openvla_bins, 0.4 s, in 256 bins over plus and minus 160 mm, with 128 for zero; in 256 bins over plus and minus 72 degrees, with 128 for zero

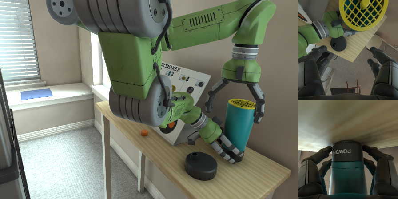R 295 177 689, 76 63 17, 8 -35 93, 73, tips 18 -47 147, 18 42 147, -18 41 147, -18 -44 147. L 236 33 545, -4 94 35, 89 19 -41, 108, tips 18 62 147, 18 -62 146, -18 -62 146, -18 62 147. Base. Camera 420, 5 -94 -35

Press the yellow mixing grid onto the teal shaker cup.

128 128 128 128 128 128 145 128 128 128 128 129 128 128 128 128 128 127 128 108 155 105 131 60 103 220 128 128 128 128 128 128 128 128 128 128 128 128 128 128 128
